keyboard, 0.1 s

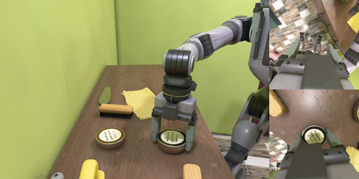R 92 351 483, -4 100 -7, -89 0 46, 80. L 349 102 541, 0 100 0, -69 0 73, 94. Camera 373, -1 39 92, 100 2 0

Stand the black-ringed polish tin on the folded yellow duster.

R> a3 r13 w14 x10
